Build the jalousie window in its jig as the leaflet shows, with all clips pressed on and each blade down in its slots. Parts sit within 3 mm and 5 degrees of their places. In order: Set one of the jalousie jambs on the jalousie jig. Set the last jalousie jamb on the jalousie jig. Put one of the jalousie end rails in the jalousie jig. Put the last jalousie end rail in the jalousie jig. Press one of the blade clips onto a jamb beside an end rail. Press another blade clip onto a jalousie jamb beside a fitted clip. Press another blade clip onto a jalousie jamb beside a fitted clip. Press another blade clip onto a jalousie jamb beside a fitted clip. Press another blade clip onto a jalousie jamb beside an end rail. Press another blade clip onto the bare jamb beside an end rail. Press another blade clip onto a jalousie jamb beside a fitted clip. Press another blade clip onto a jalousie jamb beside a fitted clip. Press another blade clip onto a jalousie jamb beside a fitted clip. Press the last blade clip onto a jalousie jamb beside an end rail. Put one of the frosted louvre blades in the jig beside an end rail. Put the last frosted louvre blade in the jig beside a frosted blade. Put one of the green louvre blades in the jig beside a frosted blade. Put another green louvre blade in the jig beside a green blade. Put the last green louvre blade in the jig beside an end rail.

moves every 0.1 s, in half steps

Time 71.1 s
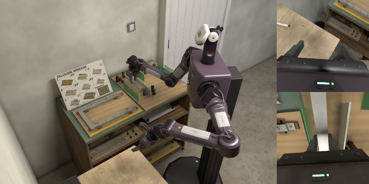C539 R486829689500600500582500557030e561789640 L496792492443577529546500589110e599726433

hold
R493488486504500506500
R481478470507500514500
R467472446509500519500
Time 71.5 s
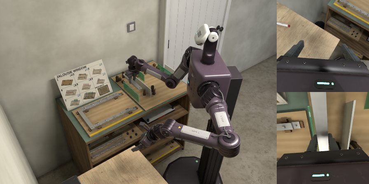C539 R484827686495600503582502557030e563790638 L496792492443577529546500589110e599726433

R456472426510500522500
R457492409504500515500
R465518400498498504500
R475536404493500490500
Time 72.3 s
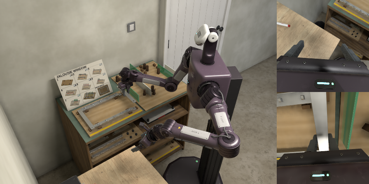C539 R472833652499600501582501557030e560791629 L496792492443577530546500589110e599726433

R504498495
hold
hold
hold
hold
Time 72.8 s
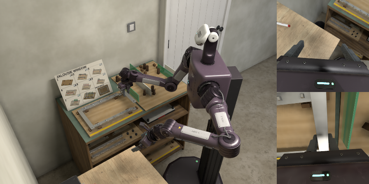C539 R472834651500600500582500557030e560790629 L496792492443577530546500589110e599726433

hold
R501498503
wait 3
R504526502496498498500
R504552502493498497500
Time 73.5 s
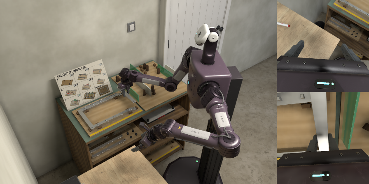C539 R472836652500600499582500557030e559790629 L496792492443577530546500589110e599726433

R504554500
R502540501
R504528502
R504518502
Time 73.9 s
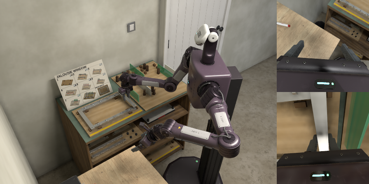C539 R472845651502600497582500557030e559790628 L496792492443577529546500589110e599726433

R502512501
R502510501
R501506503
R500504504
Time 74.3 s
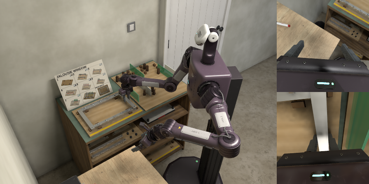C539 R472849652501600497582500557030e559790628 L496792492443577530546500589110e599726433

R498504504
R501506503501500503500
R501508503503500503500
R502510501505500504500
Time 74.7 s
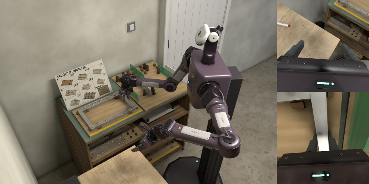C539 R472850652501600498582501557030e559790628 L496792491443576530546500589110e599725433

R502508501
hold
hold
R502502501498500499514
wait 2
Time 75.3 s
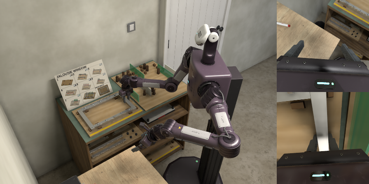C539 R472851652499600500582501557030e560791628 L496792492443577530546500589110e599725433

hold
hold
hold
hold
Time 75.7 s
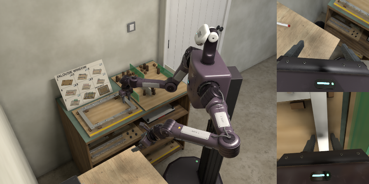C539 R472852652499600499582501557044e560791628 L496792492443577530546500589110e599726433

hold
hold
R504482502
R505460502
R513436506500504500500
